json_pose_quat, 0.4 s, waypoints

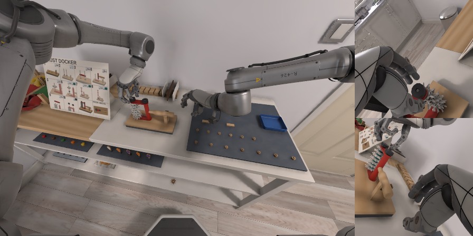R 577 -53 134, 31 28 -91, 66 62 42, 40, tips 14 23 134, 26 79 135, 7 79 136, -11 43 71. L 630 219 165, 1 1 -100, 79 -61 0, 40, tips 14 -23 134, 26 -79 136, 7 -79 135, -11 -43 71. Base. Head 0 46. Camera 137 0 530, 70 0 -72, 0 -100 0
{"right": {"position": [0.577, -0.053, 0.134], "rotation": [0.089, 0.388, 0.896, 0.196], "gripper": 0.040, "thumb": [0.014, 0.023, 0.134], "index": [0.026, 0.079, 0.135], "middle": [0.007, 0.079, 0.136], "ring": [-0.011, 0.043, 0.071]}, "left": {"position": [0.630, 0.219, 0.165], "rotation": [0.001, -0.898, -0.439, -0.005], "gripper": 0.040, "thumb": [0.014, -0.023, 0.134], "index": [0.026, -0.079, 0.136], "middle": [0.007, -0.079, 0.135], "ring": [-0.011, -0.043, 0.071]}, "base": [0.000, 0.000, 0.000], "head": [0.002, 0.797]}

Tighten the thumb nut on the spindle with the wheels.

{"right": {"position": [0.577, -0.052, 0.134], "thumb": [0.014, 0.022, 0.134]}, "left": {"position": [0.630, 0.219, 0.161], "rotation": [-0.001, -0.717, -0.697, 0.002], "thumb": [0.014, -0.022, 0.134], "middle": [0.007, -0.080, 0.135], "ring": [-0.011, -0.044, 0.071]}, "head": [0.003, 0.797]}
